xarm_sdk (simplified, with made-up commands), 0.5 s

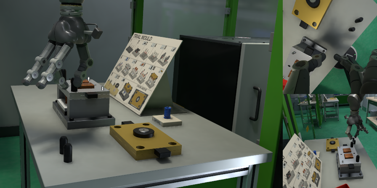R 401 -305 155, 0 0 -100, -94 -35 0, 24, tips 0 -25 176, 30 124 157, 0 23 178, -30 122 159. Camera 41 -1190 340, 55 81 -22, 83 -55 5
arm.set_servo_cartesian([401.4, -305.4, 155.5, -179.8, 0.2, -69.5])
arm.set_gripper_position(135)
arm.move_thumb(0.0, -24.7, 175.8)
arm.move_index(30.3, 124.5, 157.3)
arm.move_middle(0.0, 22.7, 177.9)
arm.move_ring(-30.3, 122.1, 159.3)

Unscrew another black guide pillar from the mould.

arm.set_servo_cartesian([426.1, -260.0, 181.8, -180.0, 0.0, -125.4])
arm.set_gripper_position(133)
arm.move_thumb(0.0, -24.9, 175.8)
arm.move_index(30.3, 123.9, 157.3)
arm.move_middle(0.0, 22.8, 177.9)
arm.move_ring(-30.3, 125.4, 156.1)
